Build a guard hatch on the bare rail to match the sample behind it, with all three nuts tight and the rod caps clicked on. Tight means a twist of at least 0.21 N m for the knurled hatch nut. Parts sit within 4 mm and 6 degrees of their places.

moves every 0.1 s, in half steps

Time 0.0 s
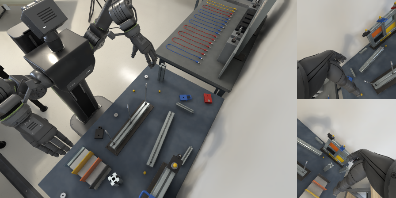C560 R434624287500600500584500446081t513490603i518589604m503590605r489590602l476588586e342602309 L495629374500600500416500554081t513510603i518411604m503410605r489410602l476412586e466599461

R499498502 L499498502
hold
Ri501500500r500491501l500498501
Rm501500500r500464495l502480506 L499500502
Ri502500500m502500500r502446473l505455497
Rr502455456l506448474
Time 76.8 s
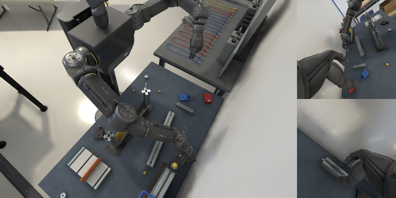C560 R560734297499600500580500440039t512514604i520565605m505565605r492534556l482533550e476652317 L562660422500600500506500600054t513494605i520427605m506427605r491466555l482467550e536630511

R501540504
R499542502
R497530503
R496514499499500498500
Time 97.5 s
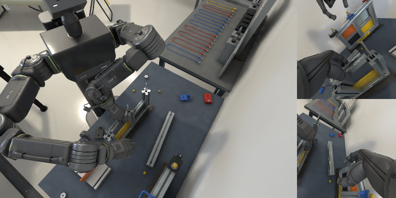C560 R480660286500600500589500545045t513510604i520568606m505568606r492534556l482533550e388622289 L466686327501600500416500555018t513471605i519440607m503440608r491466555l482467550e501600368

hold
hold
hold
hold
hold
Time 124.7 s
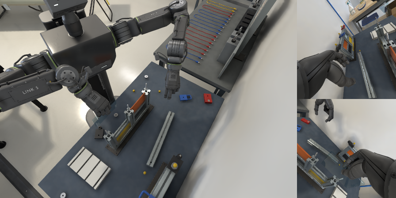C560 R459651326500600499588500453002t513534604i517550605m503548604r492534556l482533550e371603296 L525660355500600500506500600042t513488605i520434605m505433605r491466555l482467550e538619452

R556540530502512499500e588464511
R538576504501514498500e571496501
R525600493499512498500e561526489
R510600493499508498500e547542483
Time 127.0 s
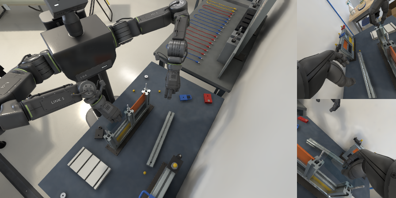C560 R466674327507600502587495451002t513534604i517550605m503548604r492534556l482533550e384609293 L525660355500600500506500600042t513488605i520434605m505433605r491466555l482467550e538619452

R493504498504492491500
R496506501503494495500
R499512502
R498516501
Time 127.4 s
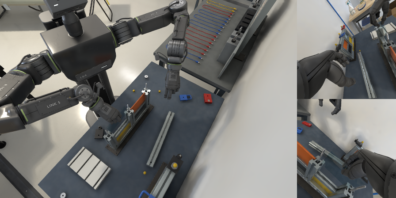C560 R466675326511599504589492455002t513534604i517550605m503548604r492534556l482533550e381612292 L525660355500600500506500600042t513488605i520434605m505433605r491466555l482467550e538619452

R496514499
R495508497498500501500
R498506499494500502500
R499508504493500504500
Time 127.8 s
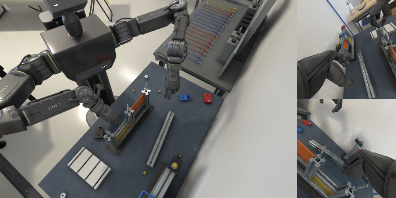C560 R465677326511599503589492455002t513534604i517550605m503548604r492534556l482533550e382614291 L525660355500600500506500600042t513488605i520434605m505433605r491466555l482467550e538619452

R502508508491500505500
R502506508491500505500
hold
R499502502
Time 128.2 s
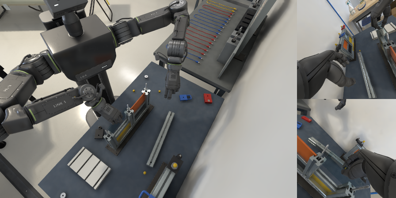C560 R466679327508600498589492456002t513534604i517550605m503548604r492534556l482533550e386613291 L525660355500600500506500600042t513488605i520434605m505433605r491466555l482467550e538619452

hold
hold
hold
R499514502
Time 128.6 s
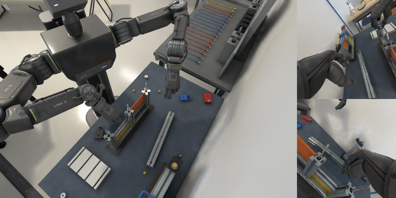C560 R466679327508600498589492456002t513534604i517550605m503548604r492534556l482533550e386613291 L525660355500600500506500600042t513488605i520434605m505433605r491466555l482467550e538619452

R499532502e513516496
R499554502
R498566501
R496564501
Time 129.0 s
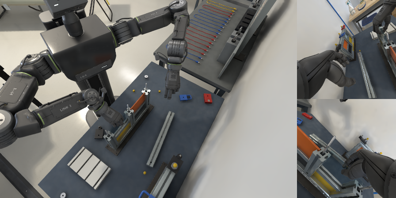C560 R466689327508600498589492456002t513534604i517550605m503548604r492534556l482533550e389618290 L525660355500600500506500600042t513488605i520434605m505433605r491466555l482467550e538619452

R496552501
R496534501 L496498501
R498520501
R498510501
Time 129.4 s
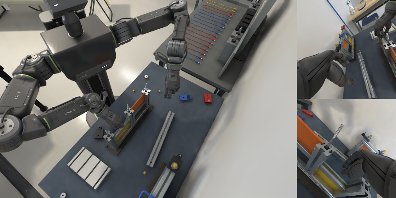C560 R466696327508600498589492456002t513534604i517550605m503548604r492534556l482533550e391625289 L525660355500600500506500600042t513488605i520434605m505433605r491466555l482467550e538619452

hold
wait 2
Rt500502499i500498499m500498499 Lt500506500i500494500m500495500
Rt499500500i500499500m500499500 Lt500507500i500493500m500493500
Rt500499500i500501500m500501500
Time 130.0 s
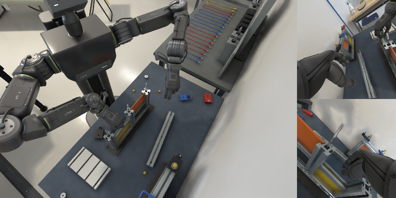C560 R466696327508600498589492456003t513533604i518550605m503548604r492534556l482533550e391625289 L525660355500600500506500600050t513492605i520429605m505429605r491466555l482467550e538619452

Rt500499500i500502500m500502500
Rt500498500i500503500m500503500
Rt500497500i500503500m500503500
R496490501t500492500i501505500m500506501 L497508497502494499500
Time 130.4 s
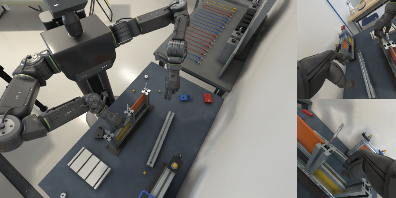C560 R466696327508600498589492456008t513531604i518552605m503551604r492534556l482533550e391625289 L525660355500600500506500600056t513495605i520427605m505426605r491466555l482467550e538619452

R496472501501498502500t500492500m501504501e495470504 L496526487502484499500
R496450499502484506500i502502500m502503501e477446506 L497556474502468499500
R491432496503462510500e454424513 L497586459502452499500e515502442
R483420492503444512500t500498500m501501500 L498612449500440500500
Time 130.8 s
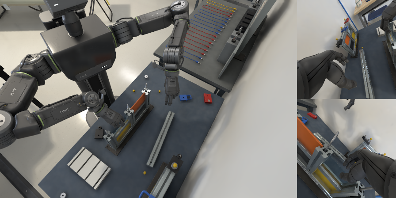C560 R465689327505600499593495465019t513524604i519556605m505555605r492534556l482533550e387617290 L526669351500600502489498599056t513495605i520427605m505426605r491466555l482467550e540618446

R475416484503434512500 L496624443499434498500
R467412470502430508500 L496630441498432499500
R459410451501430502500e395470525 L494630443498434499500
R454412434501434496500e391524512 L496628443497434497500
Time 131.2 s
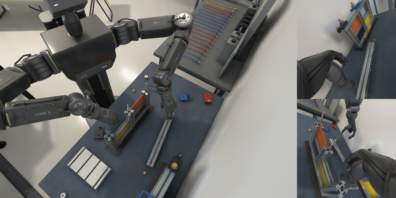C560 R460674322498600500600502506021t513523604i520556605m505556605r492534556l482533550e371604295 L526692340499600502450497586056t513495605i520427605m505426605r491466555l482467550e543623426

R451422422501438496500 L496630441497432497500
R451436422501446498500 L495630439497432497500e474578362
R461452436502456499500 L496628441497432497500e460578364
R474470458501470502500 L496612449497440497500e455568386
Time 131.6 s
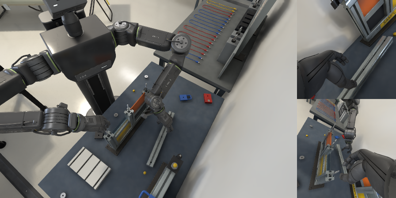C560 R452661308501600500592499539021t513523604i520556605m505556605r492534556l482533550e357612296 L525715329499600502419498558056t513495605i520427605m505426605r491466555l482467550e539635401

R486484481 L496588464497456497500e460558418
L498560480497474497500
R499496502 L500530492498488499500
R501498504500500500500
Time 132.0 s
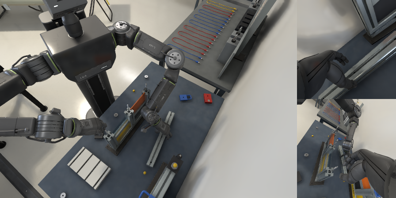C560 R450660305500600500589500545021t513523604i520556605m505556605r492534556l482533550e356614296 L525728324500600501409500541056t513495605i520427605m505426605r491466555l482467550e534644390

R501500502
hold
hold
hold
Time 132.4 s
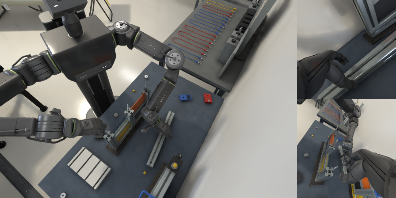C560 R450660305500600500589500545021t513523604i520556605m505556605r492534556l482533550e357614296 L525728324500600500408500540056t513495605i520427605m505426605r491466555l482467550e534644390

L499498502
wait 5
R501500504
hold
hold
hold
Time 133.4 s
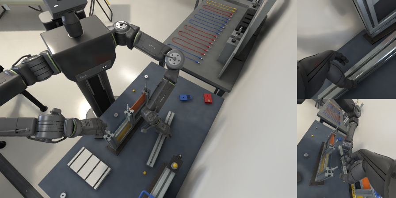C560 R451660305500600500589500545021t513523604i520556605m505556605r492534556l482533550e357614296 L525728324500600500408500540056t513495605i520427605m505426605r491466555l482467550e534644390

L501508502
L501518502
L501528502
L501532502
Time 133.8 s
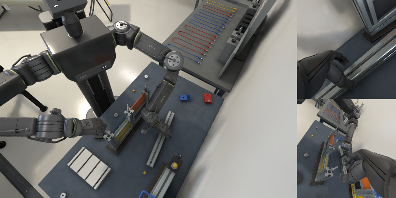C560 R451660305500600500589500545021t513523604i520556605m505556605r492534556l482533550e357614296 L525732324500600500408500540056t513495605i520427605m505426605r491466555l482467550e533646390

L501532502
L501530502
hold
L499508502
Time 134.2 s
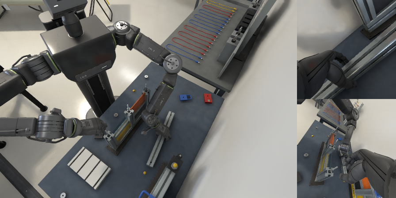C560 R451660305500600500589500545021t513523604i520556605m505556605r492534556l482533550e357614296 L525737324500600500408500540056t513495605i520427605m505426605r491466555l482467550e532649389

hold
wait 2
Lt502488500i497509500m498508500
Lt502481500i499505501m497505502
Lt502481500i500505501m498505502
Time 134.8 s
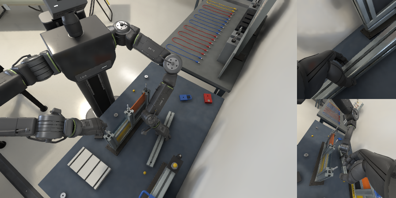C560 R451660305500600500589500545021t513523604i520556605m505556605r492534556l482533550e357614296 L525737324500600500408500540042t514486605i518432606m503431606r491466555l482467550e532650389

Lt501485500i501505501m499505502
Lt502480497i500505501m500506501
Lt502479496i500505501m500505502
Lt501479496i500505501m500506502
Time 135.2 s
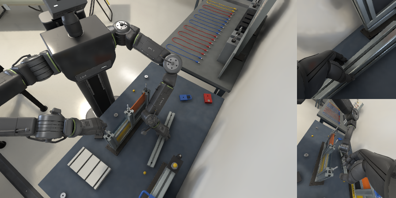C560 R451660305500600500589500545021t513523604i520556605m505556605r492534556l482533550e357614296 L525737324500600500408500540035t515479606i520431607m502431609r491466555l482467550e532650389

L502500501500498500500t501479495i500505501m500507500
Lt500481496i500506501
L501502502t499485497i500507501m500509499
Lt498488497i500508500
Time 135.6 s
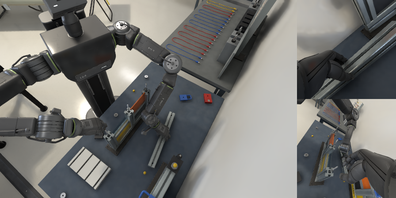C560 R451660305500600500589500545021t513523604i520556605m505556605r492534556l482533550e357614296 L525737324500600500408500539036t514477607i520429608m502430610r491466555l482467550e532650389

hold
hold
R490486488 L499484502e502486499
R480470472 L497462503e507470504
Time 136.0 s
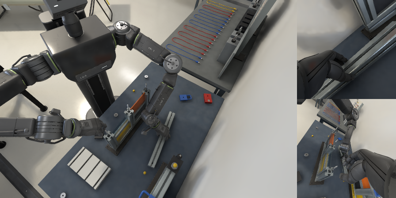C560 R450659304500600500589500545021t513523604i520556605m505556605r492534556l482533550e356614296 L525736324500600500408500539036t513478606i520430608m502430610r491466555l482467550e532649389

R463452450 L493426504500502500500e513450509
R454442438 L483396507500506500500e517438516
R454444440 L470370513500510500500e518418518
R464454454 L457360516500514500500e508396514
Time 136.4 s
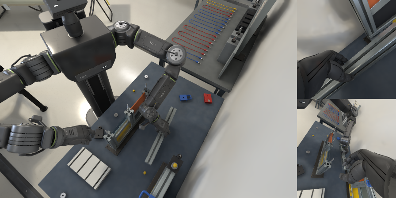C560 R443649293501600501589499545021t513523604i520556605m505556605r492534556l482533550e351614298 L522717325500600500410500543036t513478606i520430608m501430610r491466555l482467550e535639392

R480472472 L445358520500516500500e496374507
L438362522500518500500e480362502
L430366524502518499500e465356500
L427368527502516499500e458366506
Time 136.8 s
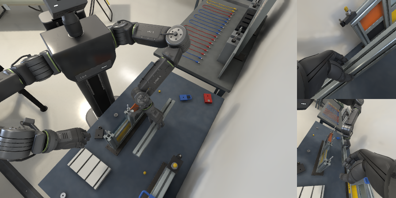C560 R441647290500600500589500545021t513523604i520556605m505556605r492534556l482533550e351614298 L511694328500600500415501552036t513478606i520430608m501430610r491466555l482467550e533615393

L423372530502512499500e447370511
L419374531e433370515
R499498504 L411384538e415368514
L403396546502498501500e409382517
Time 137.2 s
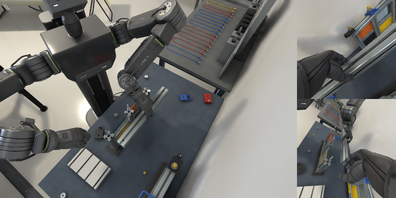C560 R441647291500600500589500545021t513523604i520556605m505556605r492534556l482533550e351614298 L496672334500600500417501556036t513478606i520430608m501430610r491466555l482467550e522592395

L398414551e403396519
L401434555e416420518
L417460546e433448506
L441484535e448466498
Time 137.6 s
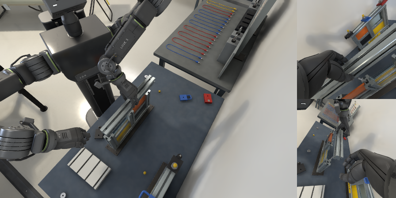C560 R441647291500600500589500545021t513523604i520556605m505556605r492534556l482533550e351614298 L479662343500600500416500555036t513478606i520430608m501430610r491466555l482467550e506576398

L468496519e466482497
L486498510
hold
hold
hold
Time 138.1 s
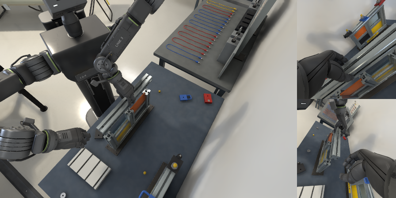C560 R441647291500600500589500545021t513523604i520556605m505556605r492534556l482533550e351614298 L477663344500600501416499555036t513478606i520430608m501430610r491466555l482467550e502573398

hold
hold
L499498504496498499500
L499500504493496498500
L500502506493496496500
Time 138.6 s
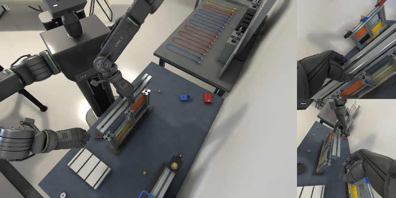C560 R441647291500600500589500545021t513523604i520556605m505556605r492534556l482533550e351614298 L476663344500600499416501554036t513478606i520430608m501430610r491466555l482467550e501573397

L499504504
L499508504
L499514504
L499516504
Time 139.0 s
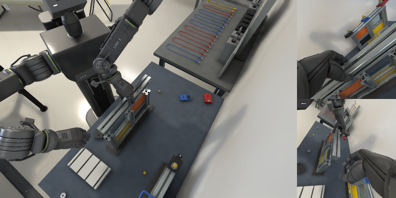C560 R441647291500600500589500545021t513523604i520556605m505556605r492534556l482533550e351614298 L476665344502600497415503553036t513478606i520430608m501430610r491466555l482467550e500573395

L501514504
L501514504
L501514502
hold
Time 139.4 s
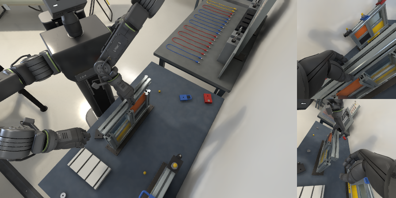C560 R441647291500600500589500545021t513523604i520556605m505556605r492534556l482533550e351614298 L476668344502600497415503553036t513478606i520430608m501430610r491466555l482467550e500575393

L499502502
hold
hold
hold
hold
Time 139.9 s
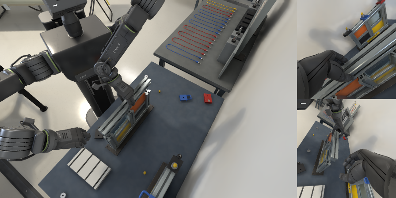C560 R441647291500600500589500545021t513523604i520556605m505556605r492534556l482533550e351614298 L476669344502600497415503553036t513478606i520430608m501430610r491466555l482467550e500575392

L501496504
L502496506
hold
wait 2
L501510502
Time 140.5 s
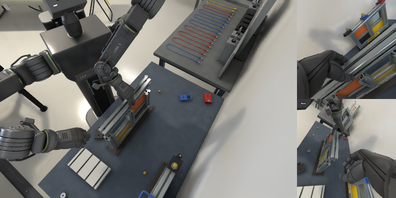C560 R441647291500600500589500545021t513523604i520556605m505556605r492534556l482533550e351614298 L476669344502600497415503553036t513478606i520430608m501430610r491466555l482467550e500575392

L501528502
L501548502
L501558504
L499554504e489528453
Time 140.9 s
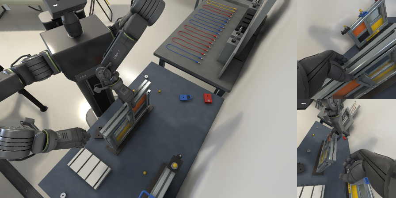C560 R441647291500600500589500545021t513523604i520556605m505556605r492534556l482533550e351614298 L476677344502600497415503553036t513478606i520430608m501430610r491466555l482467550e499579386

L499544504e489524461
R499498504 L499528504e493518475
L499518504e498514484
Le498506492
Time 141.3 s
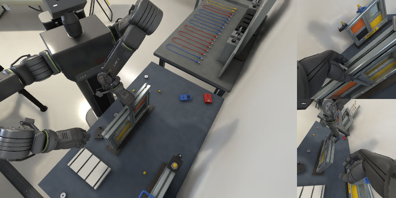C560 R441647291500600500589500545021t513523604i520556605m505556605r492534556l482533550e351614298 L476684344502600497415503553036t513478606i520430608m501430610r491466555l482467550e498583380

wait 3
L501500504t499495498i500505500m500506499
Lt500498500i500502500m500502500
Lt500501500i500499500m500499500
Li500498500m500498500
Lt500501499i500498500m500498499
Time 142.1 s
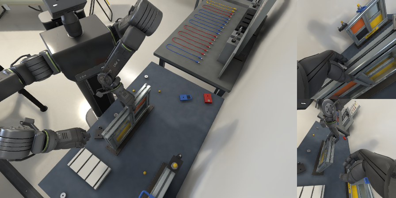C560 R441647291500600500589500545021t513523604i520556605m505556605r492534556l482533550e351614298 L476684344502600497415503553039t513481607i521429608m501429610r491466555l482467550e497583380

Lt500502499i500497500m500497499
L501498502t500506499i500495500m500495498
Lt500513499i500489499m502493497
Lt500519499i500488498m503492497
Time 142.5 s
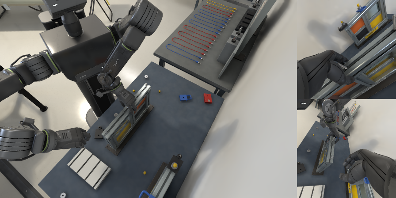C560 R441647291500600500589500545021t513523604i520556605m505556605r492534556l482533550e351614298 L476684344502600497415503553050t513486605i521423608m502424608r491466555l482467550e497583380

Lt500514499i499490497m503496497
L501496504i499493498m502499498
L501478504i500495499m501502499
L503454503i500497499
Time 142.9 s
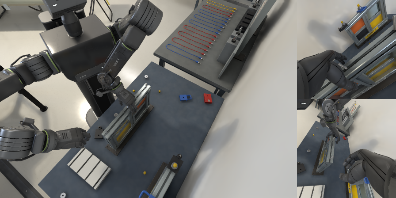C560 R441647291500600500589500545021t513523604i520556605m505556605r492534556l482533550e351614298 L476683344502600497415503553070t513499605i520412605m505421605r491466555l482467550e498582381

L515426502499502502500
L532414503t500499500
L560422506499504504500e558472608
L585442507498506507500e577498611
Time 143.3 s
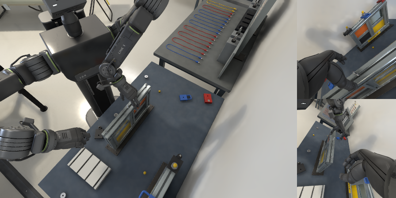C560 R441647291500600500589499545021t513523604i520556605m505556605r492534556l482533550e351614298 L482670344500600497416502554069t513499604i520413605m505422605r491466555l482467550e504576396

L615474509498508509500e614542611
L633500516496506509500e638586615
L644526524496504509500i500499500e637620617
L643542535496500509500i500501500e616636623
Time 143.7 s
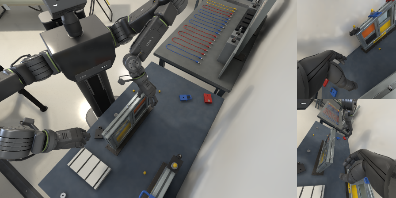C560 R441647291500600500589499545021t513523604i520556605m505556605r492534556l482533550e351614298 L500667346494600496418498558069t513499604i520413605m505422605r491466555l482467550e527588417

L637552545496496507500i500502500e592650626
L630558555496492507500i500504500e563650628
L624562565495488505500i500504500e534646628
L619564575495482505500i500504500e509634626
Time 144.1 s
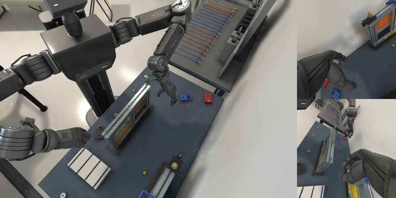C560 R441647291500600500589500545021t513523604i520556605m505556605r492534556l482533550e351614298 L527677355487599492417494556067t513499604i520417605m505422605r491466555l482467550e540614441

L613564583495478504500i500504500e489620615
L608564588494474502500i500504500e474594607
L605566593494472502500e464570595
L603566592494472500500
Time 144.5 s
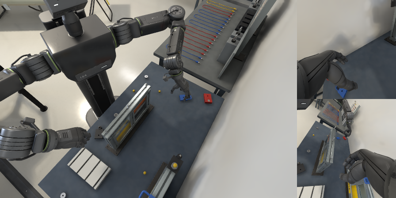C560 R441647291500600500589500545021t513523604i520556605m505556605r492534556l482533550e351614298 L547689370486598487410493543064t513499604i520422605m505422605r491466555l482467550e536633461

L604566589494472500500
L605566585493472498500
L610566579493472498500
L614568572493474498500
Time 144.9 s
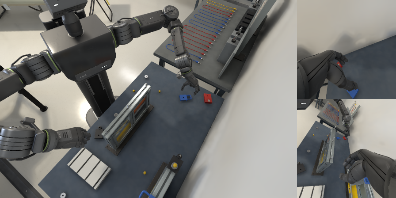C560 R441647291500600500589500545021t513523604i520556605m505556605r492534556l482533550e351614298 L567701385488597481404494528064t513499604i520422605m505422605r491466555l482467550e530639472

L619568562493476496500
L621568553491478496500
L622568543490480494500
L622570536492482494500e537500431
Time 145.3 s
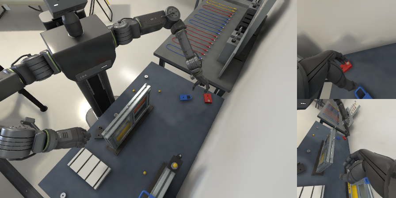C560 R441647291500600500589500545021t513523604i520556605m505556605r492534556l482533550e351614298 L586713394491596475401495516064t513499604i520422605m505422605r491466555l482467550e532638468

Re502500499 L618576527492484494500e541516418
L607580520492486494500
L576574512
L547558503496494495500
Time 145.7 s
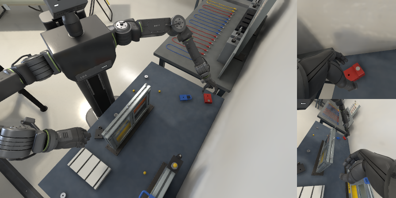C560 R441647291500600500589500545021t513523604i520556605m505556605r492534556l482533550e351614298 L608728400496595470400498507064t513499604i520422605m505422605r491466555l482467550e539642453

L523534500
hold
hold
hold
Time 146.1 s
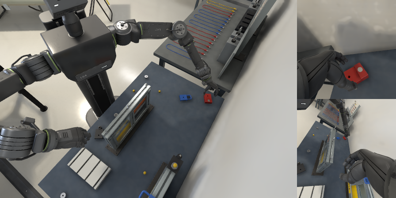C560 R441647291500600500589500545021t513523604i520556605m505556605r492534556l482533550e351614298 L611733400498595469400500506064t513499604i520422605m505422605r491466555l482467550e540645449

hold
hold
hold
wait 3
L495500497
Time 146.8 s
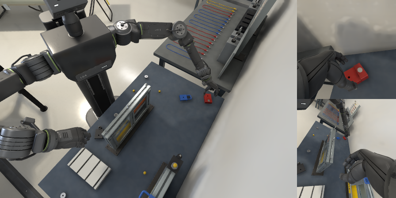C560 R441647291500600500589500545021t513523604i520556605m505556605r492534556l482533550e351614298 L611733400498595469400500506064t513499604i520422605m505422605r491466555l482467550e540645448

hold
L496498499
hold
hold
